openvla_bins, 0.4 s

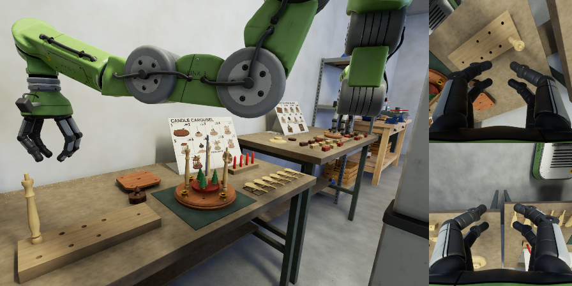R 609 -63 1032, -5 97 22, -74 11 -66, 46, tips 18 -31 147, 18 31 146, -18 31 146, -18 -31 146. L -391 27 525, -3 97 23, -99 0 -16, 30, tips 18 23 146, 18 -23 146, -18 -23 146, -18 23 146. Base. Camera 1160, 5 -97 -22

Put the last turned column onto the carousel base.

128 128 128 128 128 128 95 128 128 128 128 128 128 128 128 128 128 128 128 103 154 113 129 120 126 61 128 128 128 128 128 128 128 128 128 128 128 128 128 128 128
